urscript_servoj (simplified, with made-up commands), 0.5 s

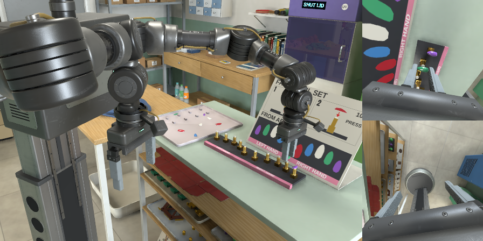R joints 103 20 -89 138 -84 12 -152, 362 -135 1097, 0 0 -100, 0 -100 0, 110. L joints 87 38 -109 65 -71 6 -83, 603 405 931, 0 0 -100, -37 -93 0, 28. Torso joints 828. Base. Camera 754 -617 1489, -45 80 -40, 87 49 -1
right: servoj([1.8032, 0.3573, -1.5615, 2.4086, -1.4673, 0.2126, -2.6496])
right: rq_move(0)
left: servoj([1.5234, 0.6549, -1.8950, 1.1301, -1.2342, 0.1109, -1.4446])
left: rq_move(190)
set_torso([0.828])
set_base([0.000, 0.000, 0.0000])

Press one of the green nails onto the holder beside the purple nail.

right: servoj([1.8030, 0.3578, -1.5617, 2.4079, -1.4674, 0.2127, -2.6507])
left: servoj([1.5079, 0.6453, -1.8963, 1.1088, -1.2225, 0.1114, -1.4446])
left: rq_move(203)
set_base([0.000, 0.000, 0.0002])
